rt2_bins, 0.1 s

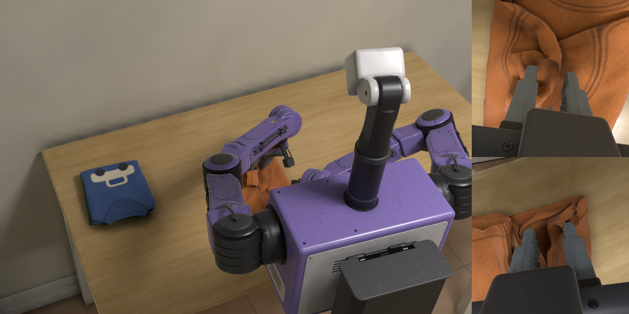R 308 26 40, -2 36 -93, -5 93 36, 28. L 600 3 44, 21 27 -94, 6 -96 -26, 28. Base. Camera -710 537 1466, 67 -24 -70, -31 -95 3

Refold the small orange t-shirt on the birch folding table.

0 128 127 130 122 129 126 179 128 127 130 125 128 128 179 128 128 128
